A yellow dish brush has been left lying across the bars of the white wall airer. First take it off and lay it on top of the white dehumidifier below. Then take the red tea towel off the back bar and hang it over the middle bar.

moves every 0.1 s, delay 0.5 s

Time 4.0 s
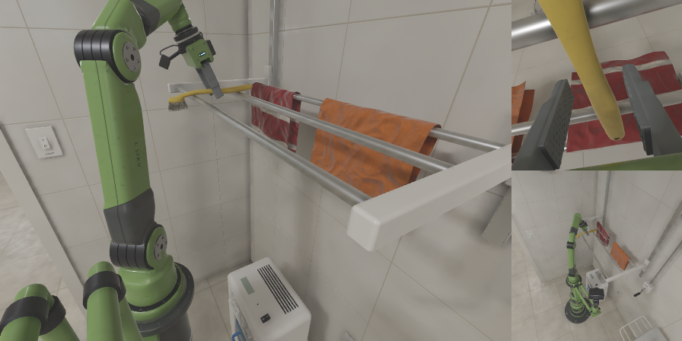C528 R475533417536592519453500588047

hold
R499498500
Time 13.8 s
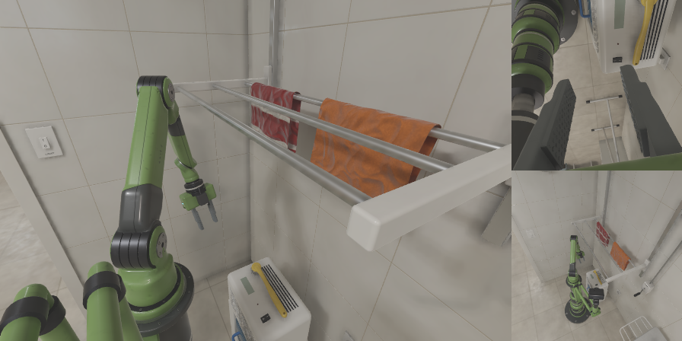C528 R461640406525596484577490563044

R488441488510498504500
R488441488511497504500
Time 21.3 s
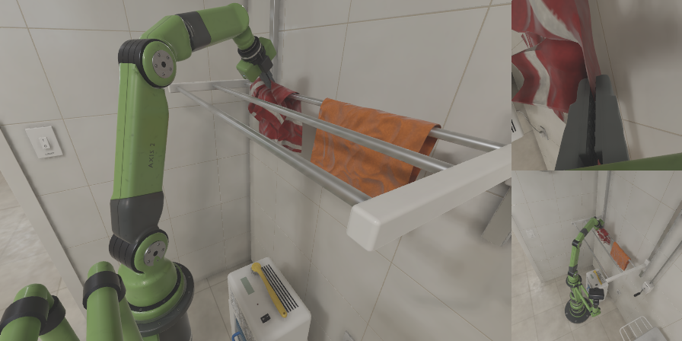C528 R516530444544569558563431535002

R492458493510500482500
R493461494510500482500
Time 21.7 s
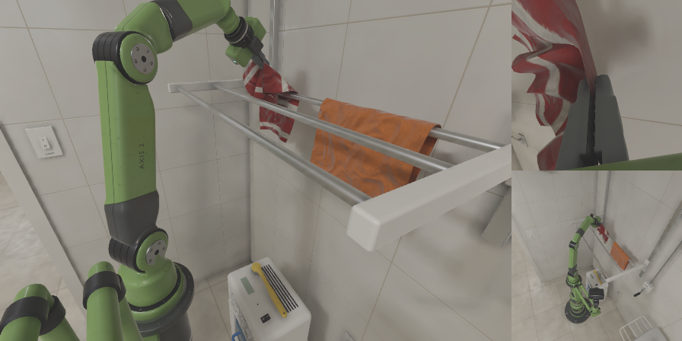C528 R511514441554555564551419527002

R493462493509500482500
R493462493510500482500
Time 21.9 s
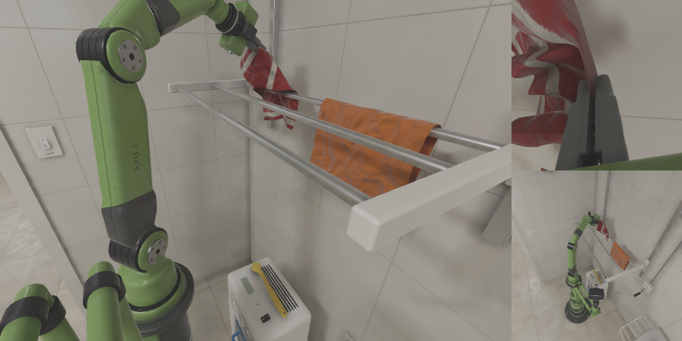C528 R509504439560545567541412522002

R492462492510500482500
R492463492509500483500
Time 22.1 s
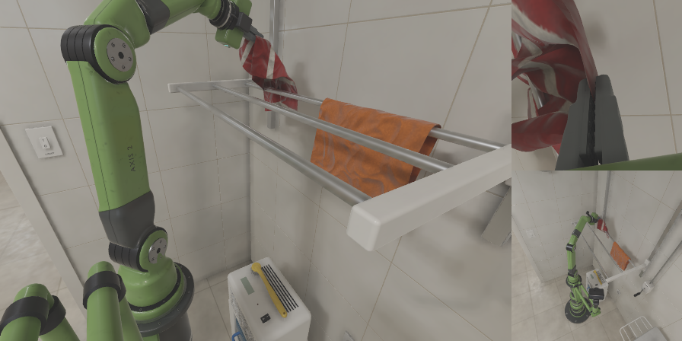C528 R507496437564532569530406516002

R493465493509500484500
R494471494508500486500
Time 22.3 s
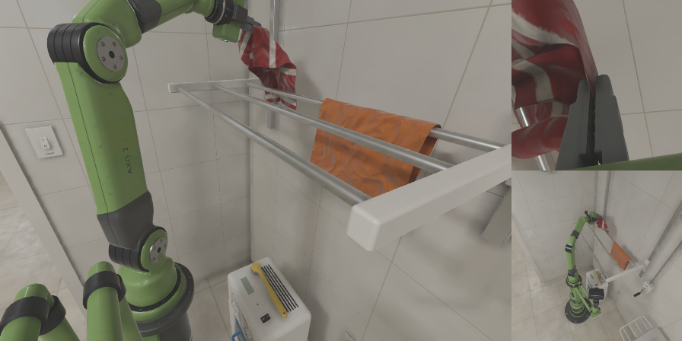C528 R506489436568520571519402510002

R495479496506500489500
R497487497503500494500
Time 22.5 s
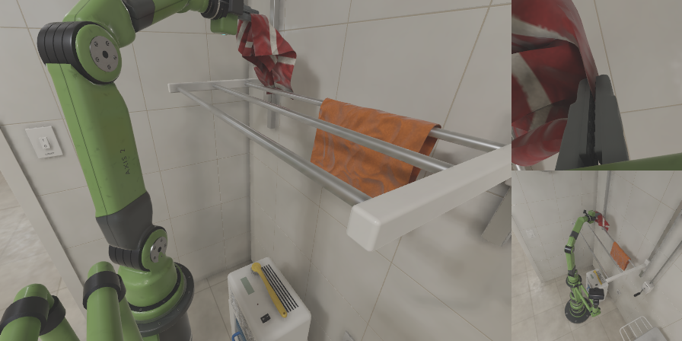C528 R505482435569507572507400504002

hold
hold
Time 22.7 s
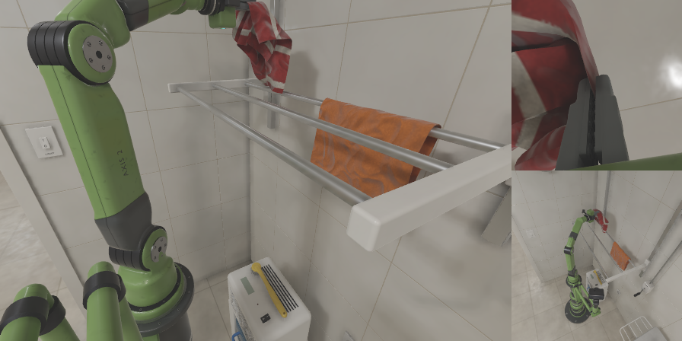C528 R503474433569495572495400498002

hold
hold
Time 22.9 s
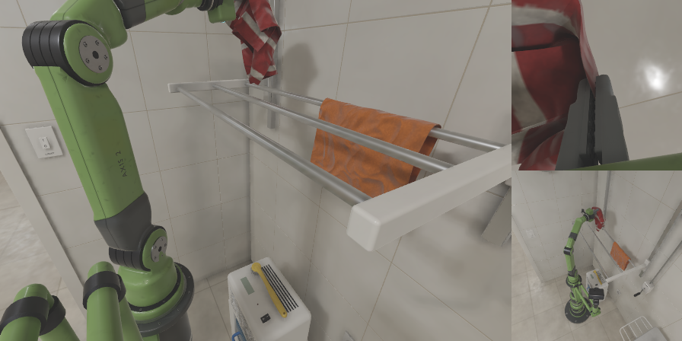C528 R502469432568484571485401492002

R500500500
hold
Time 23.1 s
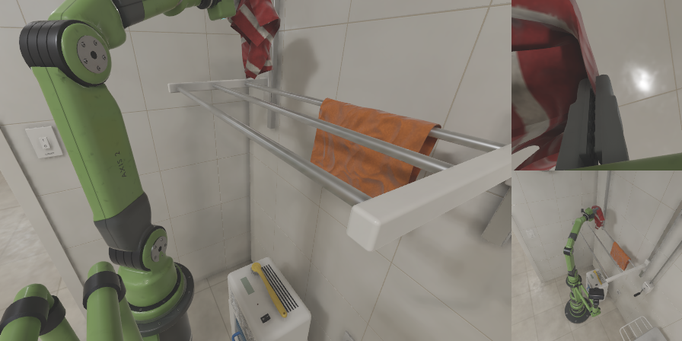C528 R501466431567479571481402490002

hold
hold
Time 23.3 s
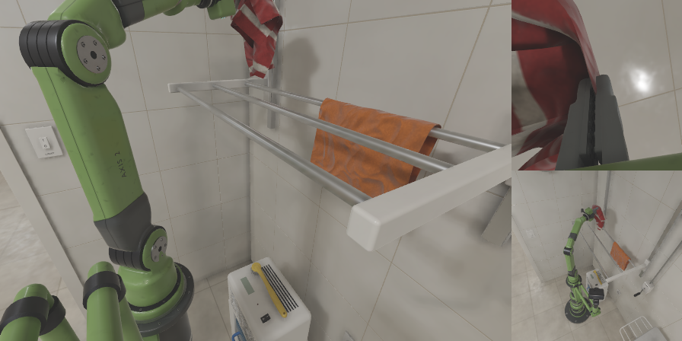C528 R501465431567479571480403489002

hold
hold
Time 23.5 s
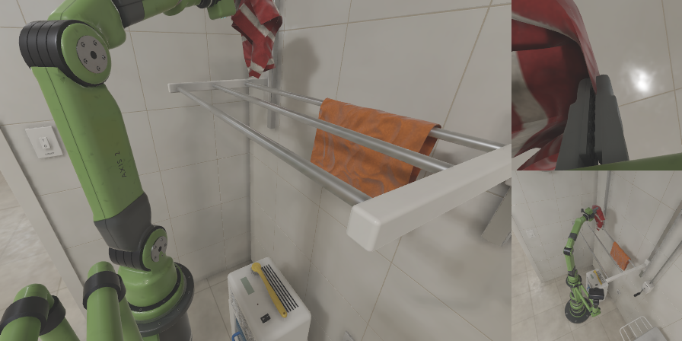C528 R501465431567479571480403489002

hold
hold
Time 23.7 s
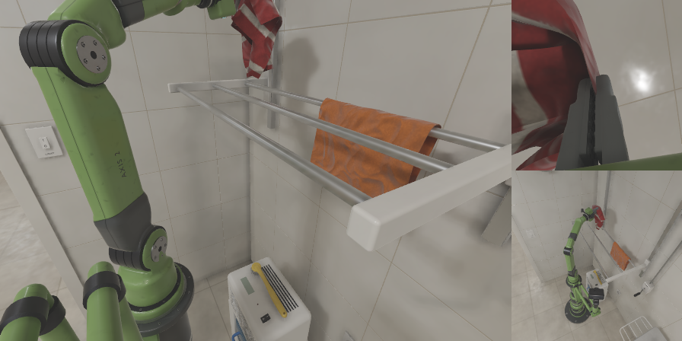C528 R501465431567479571480403489002

hold
hold
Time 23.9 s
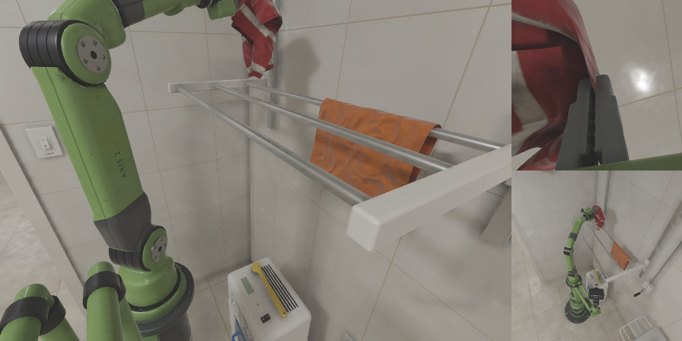C528 R501465431567479571480402489002

hold
hold
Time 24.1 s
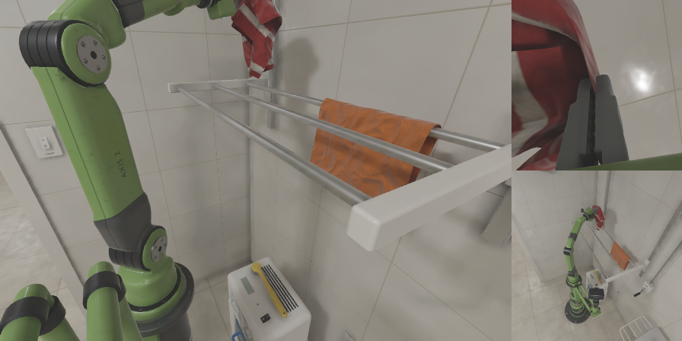C528 R501465431567479571480402490002

hold
hold
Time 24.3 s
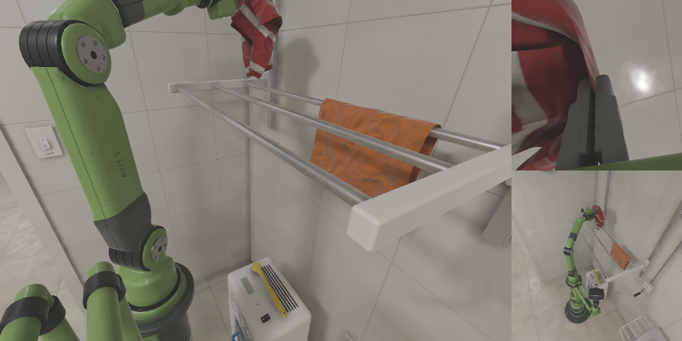C528 R501465431567479571480402490002

hold
hold
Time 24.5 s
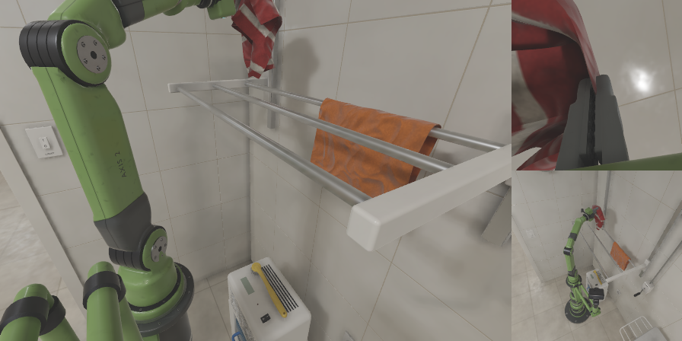C528 R501465431567479571480402490002

hold
hold
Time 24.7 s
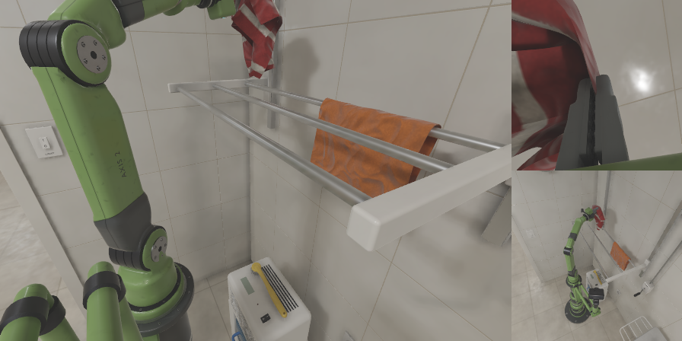C528 R501465431567479571480402490002

hold
hold
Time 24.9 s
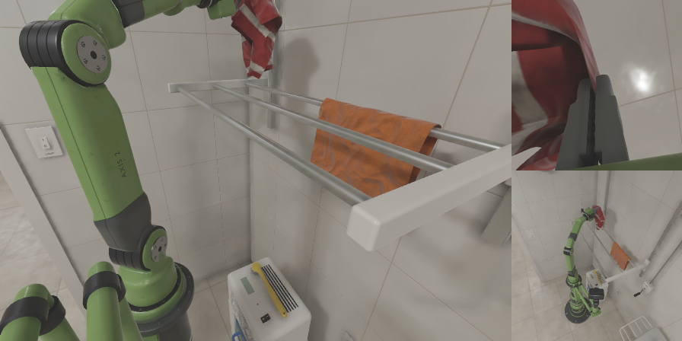C528 R501465431567479571480402490002

hold
hold
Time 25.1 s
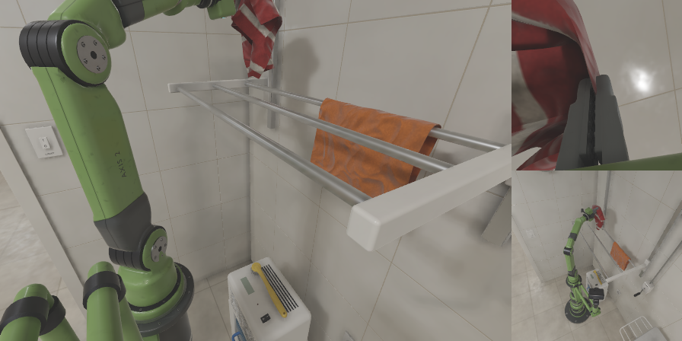C528 R501465431567479571480402490002

R499507499498500503500
R497515498496500507500
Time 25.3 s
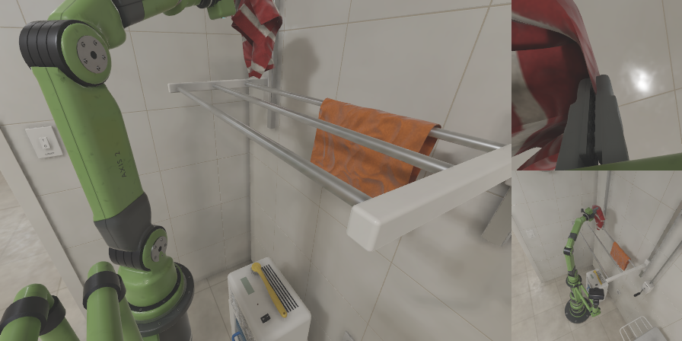C528 R501465431567479571480402490002

R495525497494500512500
R494531497492500516500
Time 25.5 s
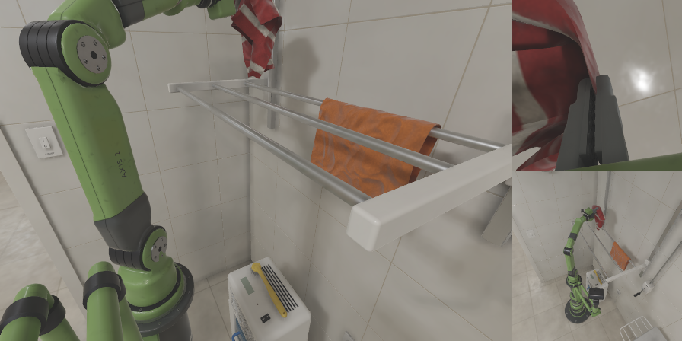C528 R501465431567479571480402490002

R493536497490500518500
R490535496490500519500
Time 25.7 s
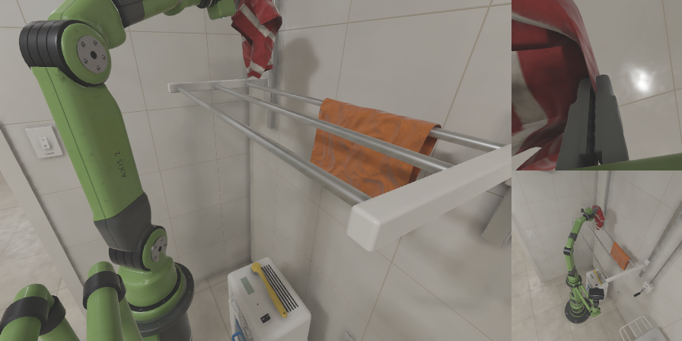C528 R501465431567479571480402490002

R482531491490500519500
R473525485490499519500
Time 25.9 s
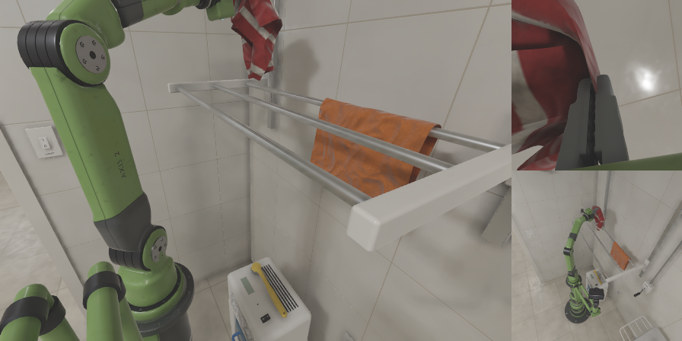C528 R500468431568483571484402492002

R466522482491497519500
R464522482492495519500
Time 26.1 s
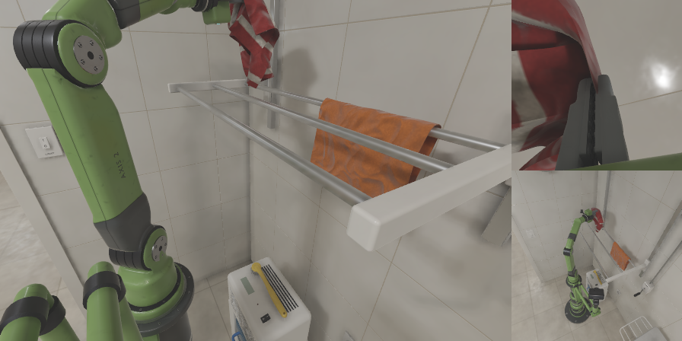C528 R499474430569493572494400497002

R465524483492494519500
R469526485493494518500
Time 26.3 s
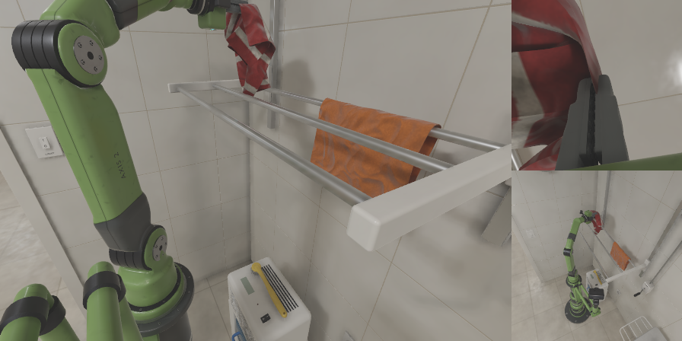C528 R498481429569507572506400503002

R481534491491499517500
R495542496488505515500
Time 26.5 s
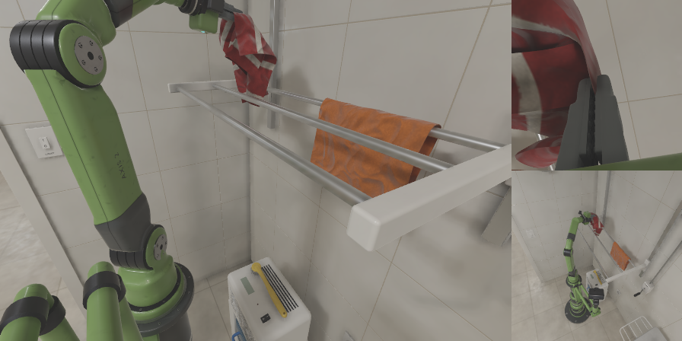C528 R493486427567520571519402510002

R509549504487506515500
R517551508488505515500
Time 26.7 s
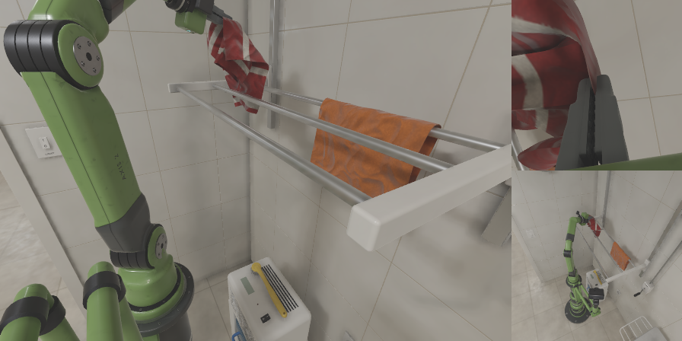C528 R486490423562532572531406516002

R524551512491502513500
R526547513494501509500
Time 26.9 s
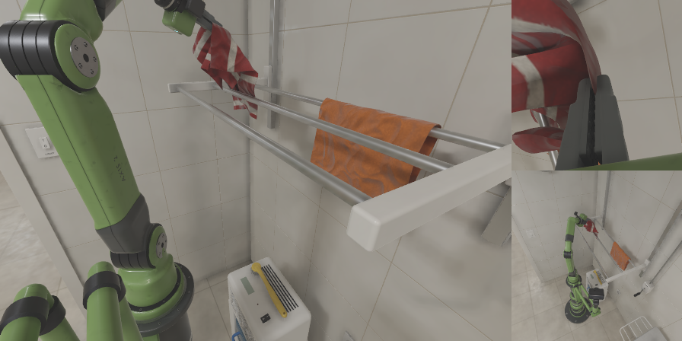C528 R480495420554543572541411522002

R524538512497500506500
R518528509498500504500
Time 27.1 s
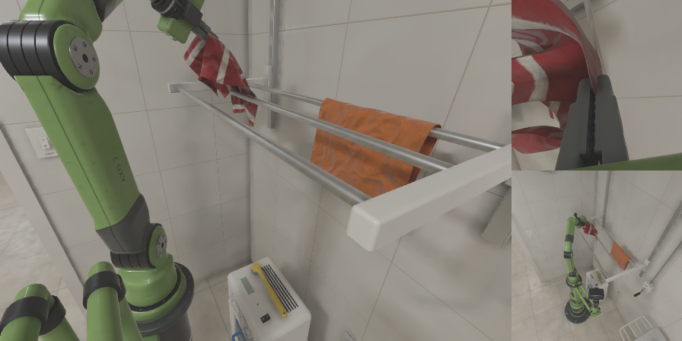C528 R478502419551553568550418527002

R510514505
hold
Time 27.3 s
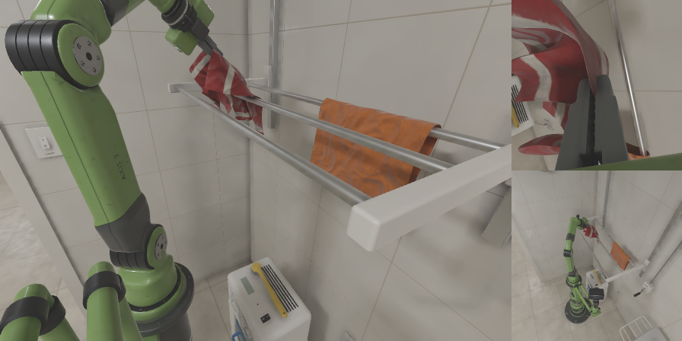C528 R481512421547564561559426532002

hold
hold
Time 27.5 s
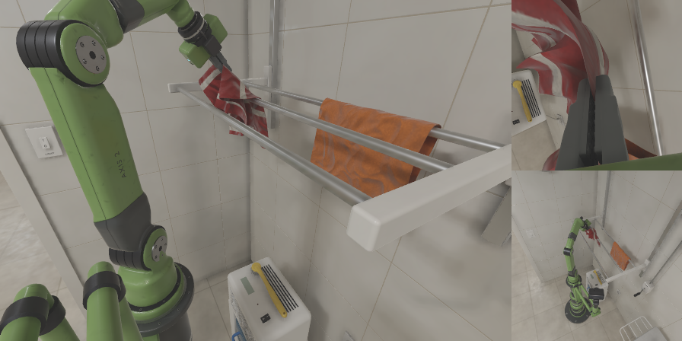C528 R486522423543569558564432535002

R500500500
hold
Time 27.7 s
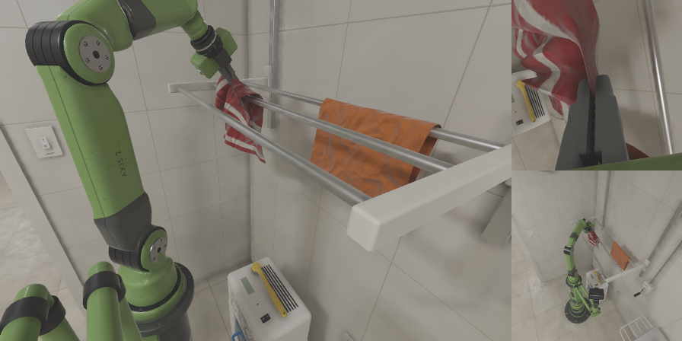C528 R490528425541572557566434536002

hold
hold
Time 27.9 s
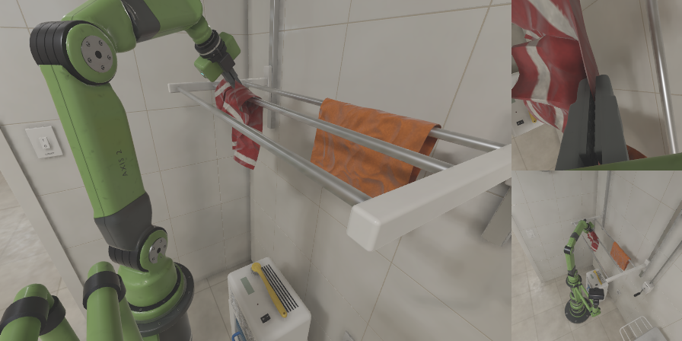C528 R491529426540572557567435536002

hold
hold
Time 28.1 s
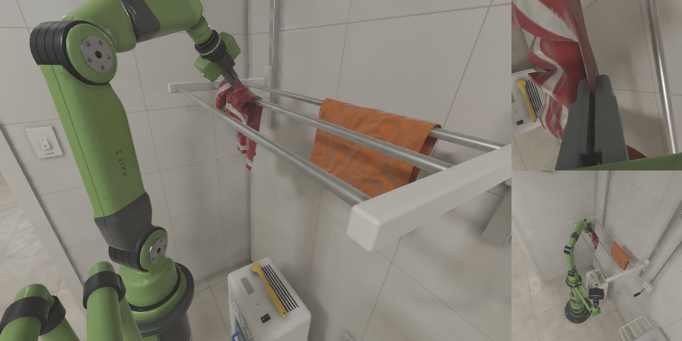C528 R491529426540572557567435536002

hold
hold
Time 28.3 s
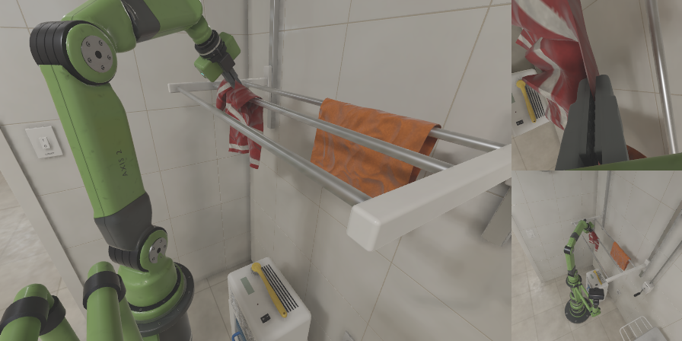C528 R491529426540572557567435536002

hold
hold
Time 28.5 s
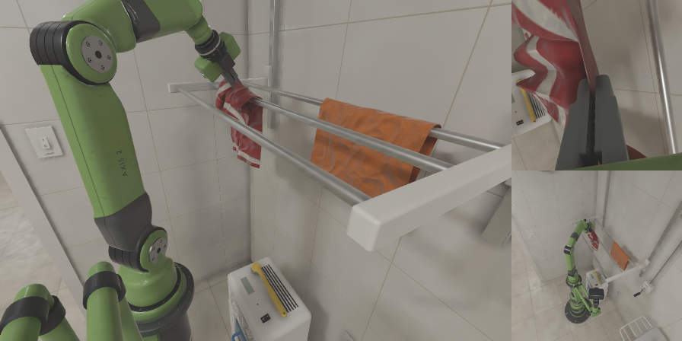C528 R491529426540572557567435536002

hold
hold
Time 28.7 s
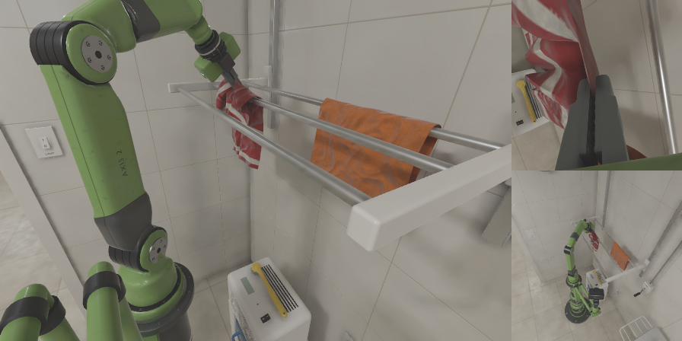C528 R491529426540572557567434536002

hold
hold
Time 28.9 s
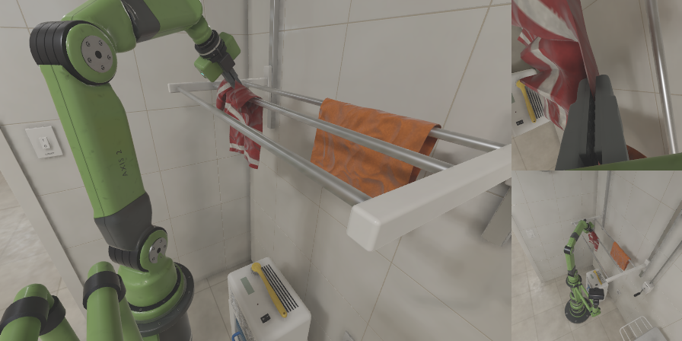C528 R491529426540572557567434536002

hold
hold
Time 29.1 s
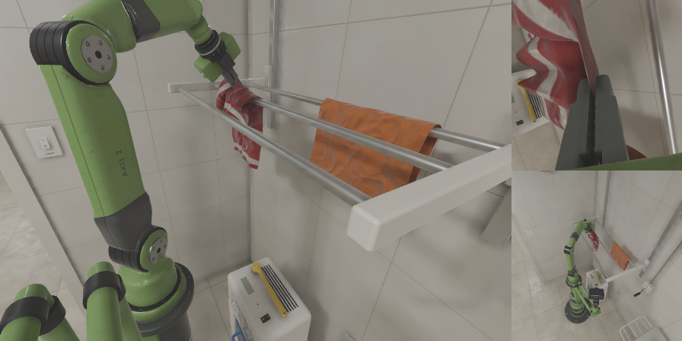C528 R491529426540572557567434536002

hold
hold
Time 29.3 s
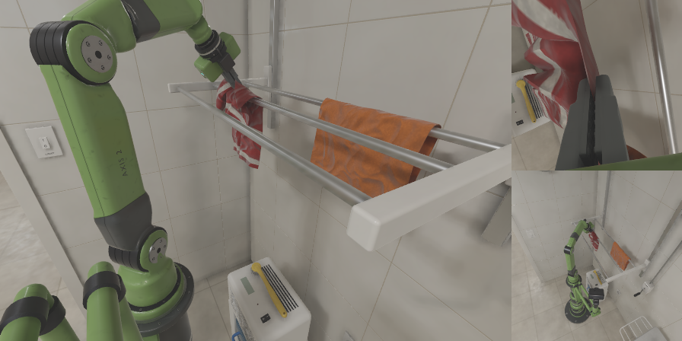C528 R491529426540572557567434536002

hold
hold
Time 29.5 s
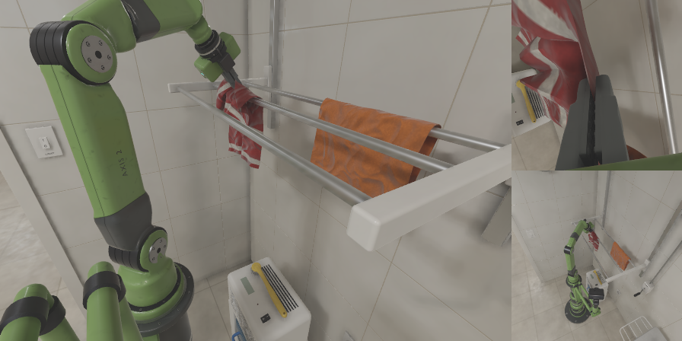C528 R491529426540572557567434536002

hold
hold
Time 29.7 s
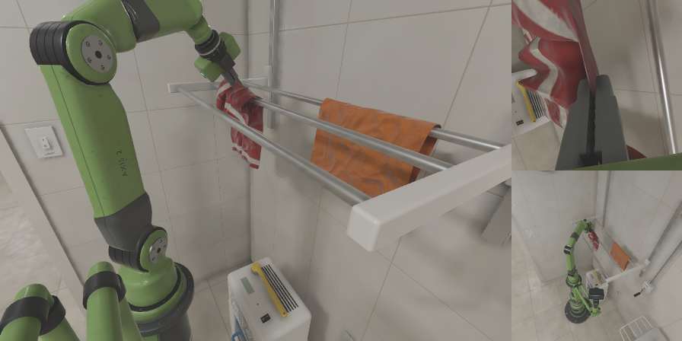C528 R491529426540572557567434536002

hold
hold
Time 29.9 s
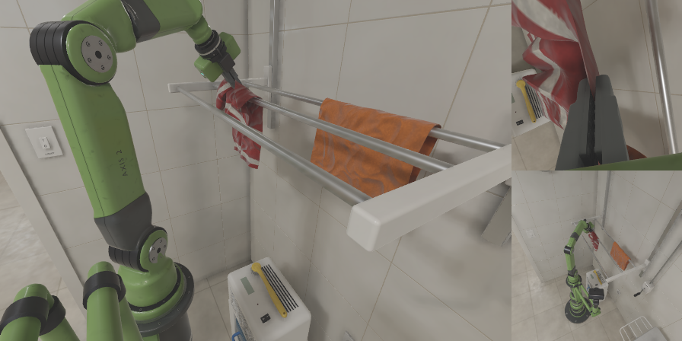C528 R491529426540572557567434536002

hold
hold
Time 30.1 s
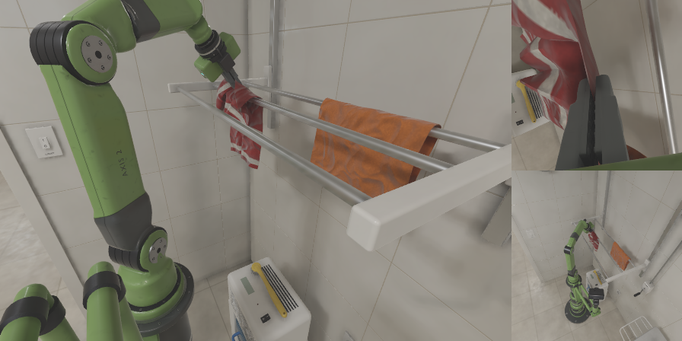C528 R491529426540572557567434536002

hold
hold
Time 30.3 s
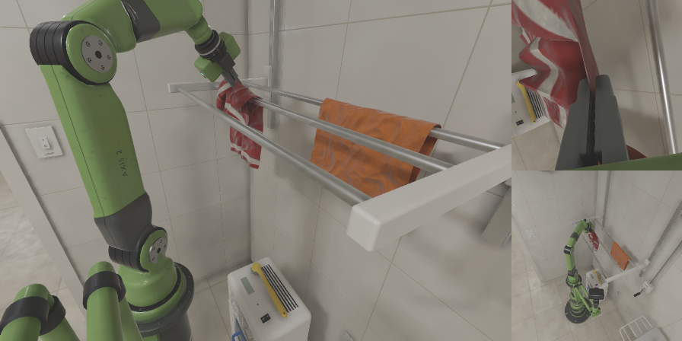C528 R491529426540572557567434536002

hold
hold
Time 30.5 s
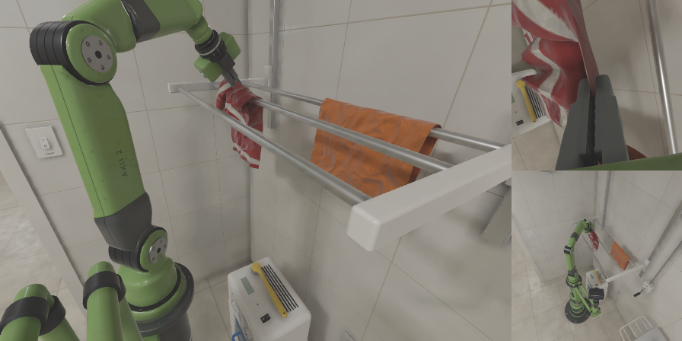C528 R491529426540572557567434536002

hold
hold
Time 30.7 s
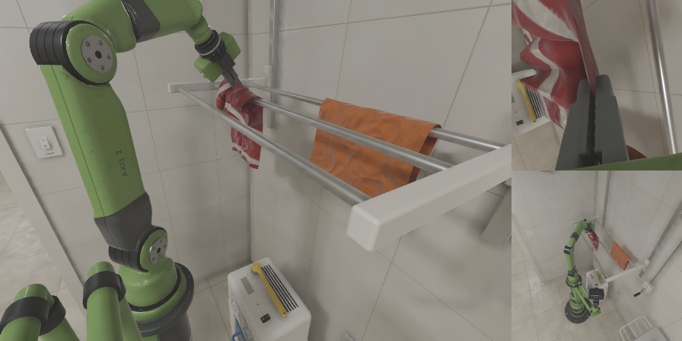C528 R491529426540572557567434536002

R493508496498500504500
R486515493496500508500
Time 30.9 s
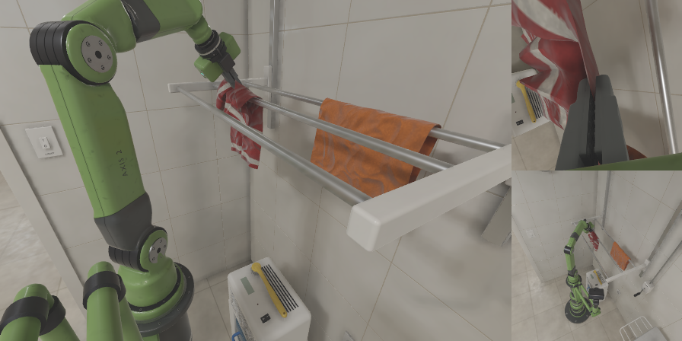C528 R491529426540572557567434536002

R483519491495500510500
R483520492494501511519
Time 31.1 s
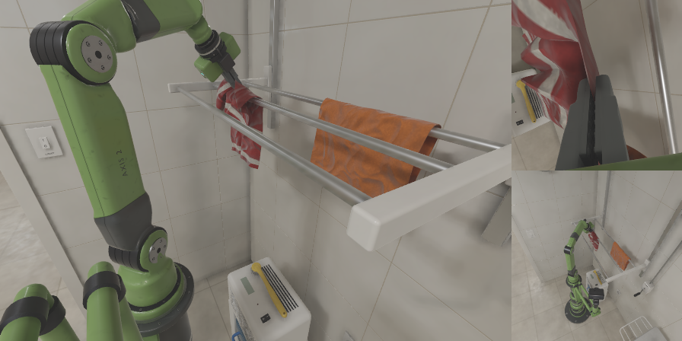C528 R491529426540572557567434536002

R488517494
hold
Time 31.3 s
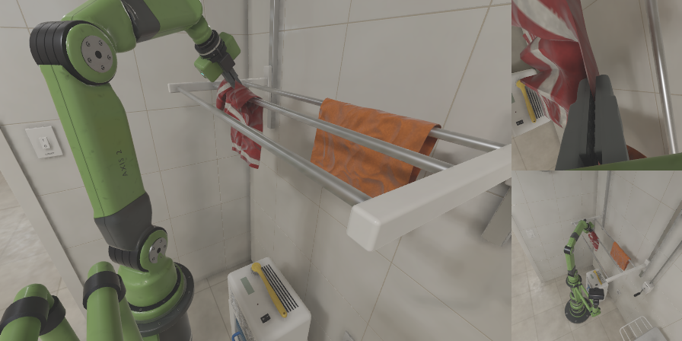C528 R491529426540572557567434536002

hold
hold
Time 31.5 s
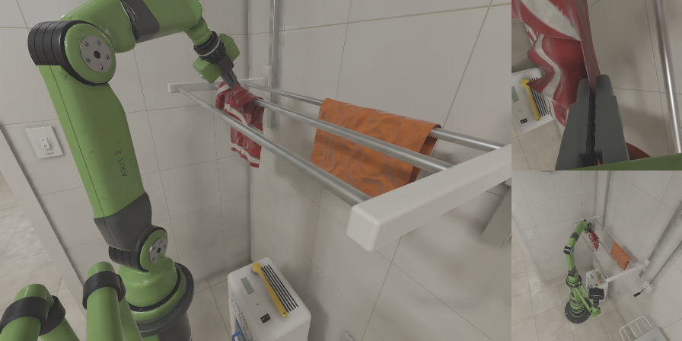C528 R489531425538574556568437537003

R501500501
R500499501
